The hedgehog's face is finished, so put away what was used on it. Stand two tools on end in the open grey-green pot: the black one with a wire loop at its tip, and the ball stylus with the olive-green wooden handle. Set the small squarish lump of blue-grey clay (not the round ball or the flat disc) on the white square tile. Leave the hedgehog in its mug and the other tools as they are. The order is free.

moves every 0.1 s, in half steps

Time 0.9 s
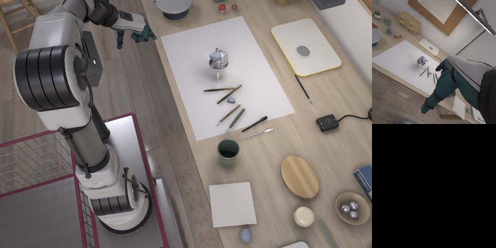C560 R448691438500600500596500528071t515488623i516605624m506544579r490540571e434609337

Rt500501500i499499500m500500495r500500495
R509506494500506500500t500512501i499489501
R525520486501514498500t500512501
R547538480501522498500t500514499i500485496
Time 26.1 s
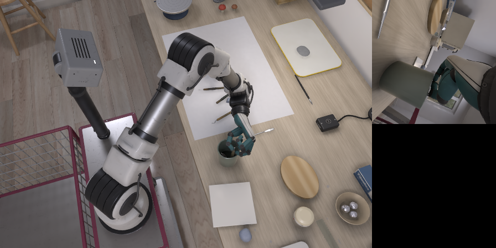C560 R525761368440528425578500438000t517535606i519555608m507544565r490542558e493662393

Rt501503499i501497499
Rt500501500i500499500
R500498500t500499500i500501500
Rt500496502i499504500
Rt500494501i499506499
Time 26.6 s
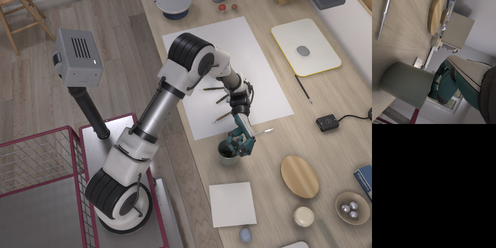C560 R525761368440528425578500438003t517533607i518557608m507544565r490542558e493662393

Rt499486501i498518500m500499504r500499504
Rt498485500i498519500m500500506r500499505
Rt498489500m500499507r500499506
Rm500500505r500499505
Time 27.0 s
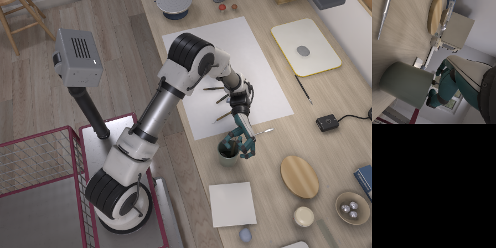C560 R525761368440528425578500438027t515518607i516576608m507543571r490541563e493662393

Rt500498500m499500504
hold
hold
R500496503501498498500
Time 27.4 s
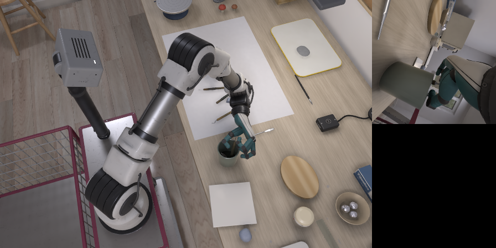C560 R525761368440528425578500438029t516517607i516577608m506544574r490540566e493662393

R503488512506492495500
R508480523513484489500
R513474537519478487500
R514472548523476485500
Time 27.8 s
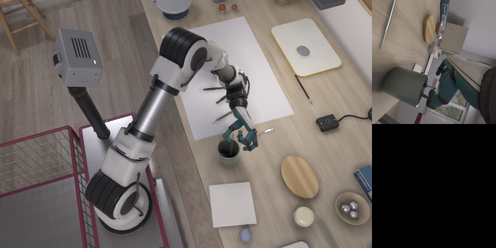C560 R528758374452540422585500448029t516517607i516577608m506544574r490540566e489656393

R514474555523474485500
R509480559525472486500
R507486562527472487500e471464486
R503490560527474490500
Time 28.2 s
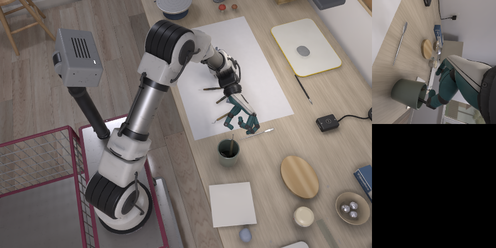C560 R531755387472558424594500466029t516517607i516577608m506544574r490540566e481648390

R502492558527474490500
R499494559526474492500
R496498559528474493500
R495502561529474494500
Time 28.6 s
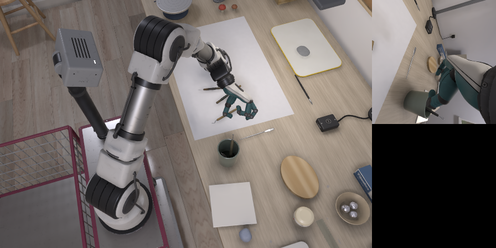C560 R532756400490574433599500485029t516517607i516577608m506544574r490540566e475642388

R493502560528474496500
R493504557528474499500
R489506559530472500500
R489506559530472500500
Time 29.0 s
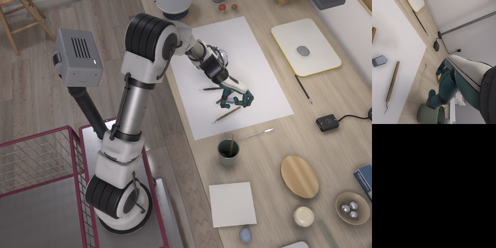C560 R531758413502586449600500504029t516517607i516577608m506544574r490540566e471637385

R490508557529474501500
R494512555528474503500
R497516555529474504500
R498518553529474504500
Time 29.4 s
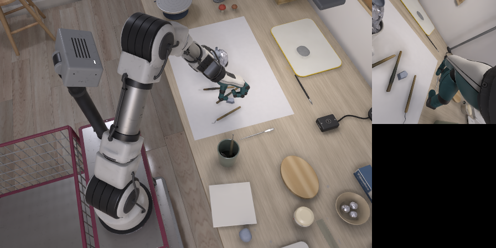C560 R530762426508595468597500524029t516517607i516577608m506544574r490540566e469636384

R498522550530474507500
R497528545528474509500
R500534537527474510500e514514508
R500536527524474511500
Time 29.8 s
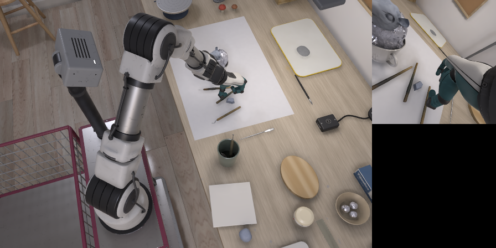C560 R530769437505599489591500542029t516517607i516577608m506544574r490540566e470637385

R499536512522478511500
R499528502520482510500
R500514500514488505500
R500502500506496502500
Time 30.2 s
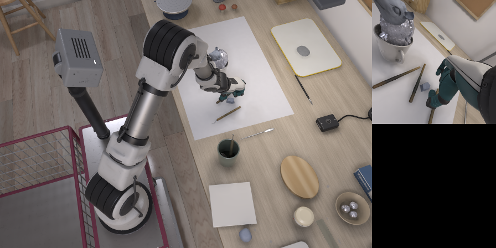C560 R529774438500600500585500552029t516517607i516577608m506544574r490540566e482639381

hold
hold
hold
hold
R501496498
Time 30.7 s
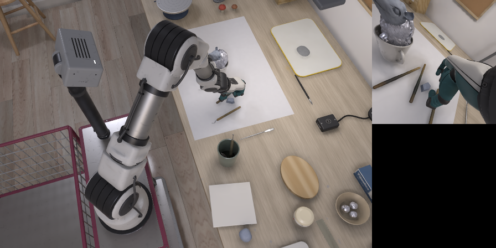C560 R529774438500600500585500552029t516517607i516577608m506544574r490540566e482639380

hold
R501496498
hold
hold
hold
